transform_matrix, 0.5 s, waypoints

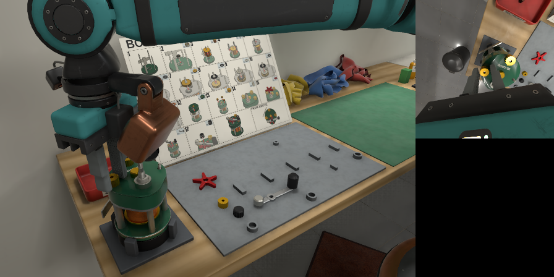R 828 348 136, 0 0 -100, -11 -99 0, 26. Camera 579 667 409, 26 -83 -49, -96 -29 -2
matrix: 0.994 -0.112 0.002 0.828 -0.112 -0.994 0.002 0.348 0.002 -0.002 -1.000 0.136; gripper: 0.026

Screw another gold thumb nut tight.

matrix: 0.974 -0.227 0.000 0.827 -0.227 -0.974 0.000 0.348 0.000 0.000 -1.000 0.136; gripper: 0.015
